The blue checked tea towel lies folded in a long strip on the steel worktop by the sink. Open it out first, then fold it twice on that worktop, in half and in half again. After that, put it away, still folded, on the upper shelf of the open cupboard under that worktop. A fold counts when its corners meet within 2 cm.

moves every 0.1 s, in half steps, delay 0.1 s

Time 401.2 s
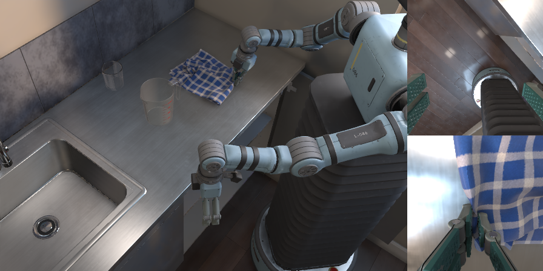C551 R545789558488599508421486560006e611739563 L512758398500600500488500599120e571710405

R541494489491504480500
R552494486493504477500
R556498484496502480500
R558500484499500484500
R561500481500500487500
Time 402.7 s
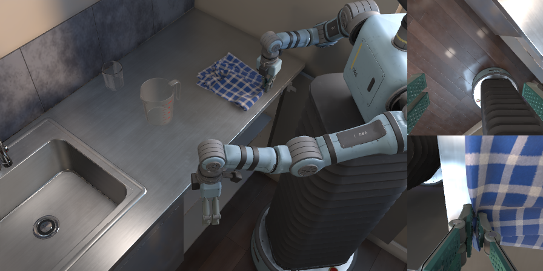C551 R575788549511599507421504561009e624738567 L512758398500600500488500599120e571710405

hold
R502498499500500500518
R508498493498502501500
R517500488497502499533
R522500485495502497500
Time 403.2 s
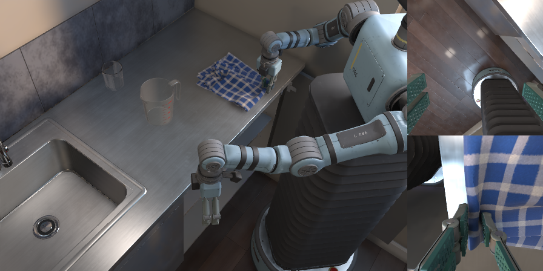C551 R576788548511599506422505562024e624738568 L512758398500600500488500599120e571710405

R520496485495502497500
R508476491496498499500
R492454496496494501500
R480436498499488503500
R477432499499486504500
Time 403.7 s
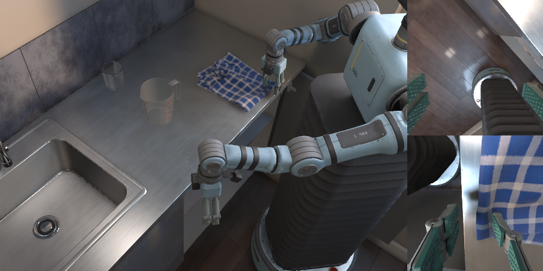C551 R579783545511599503421507561046e625734571 L512758398500600500488500599120e571710405

R485452498499490504500
R494482500
hold
hold
R463486516498496501482
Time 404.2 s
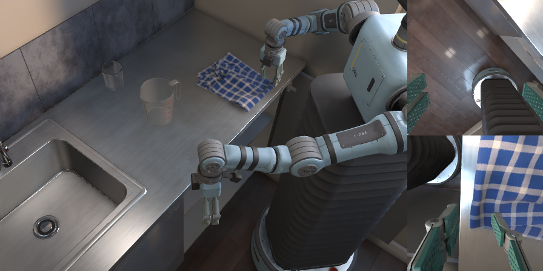C551 R575773545508600504417505555046e620729575 L512758398500600500488500599120e571710405

R427472534496494501500
R409470543492496502500
R407476544491500505500
R407482544492506507500
R406486542490512509500
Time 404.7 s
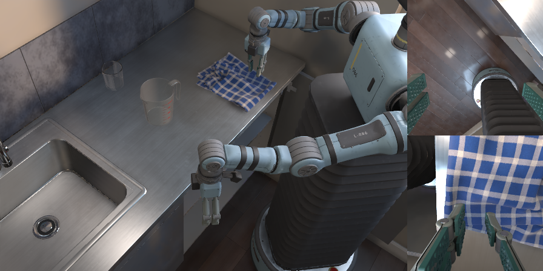C551 R559768553508600498416508553028e608727575 L512758398500600500488500599120e571710405

R408490540490516509500
R404494541494518508500
R405498538498518507500
R410502535502518506500
R415508531508516506500
